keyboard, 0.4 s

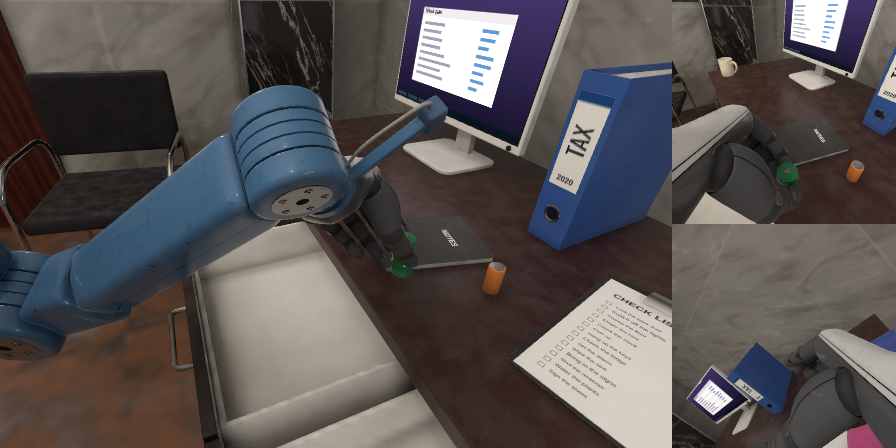R 346 170 86, -29 8 95, 96 -4 29, 136, tips 21 -15 175, 30 148 177, 6 149 178, -18 150 173, -40 147 146. L 98 305 424, 55 83 9, 15 0 -99, 25, tips 22 -43 176, 30 -90 178, 6 -89 179, -17 -84 173, -39 -86 155. Camera 1207, 1 54 84, 100 -2 0

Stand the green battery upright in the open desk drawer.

L> a68 f2 w37 q1 x15
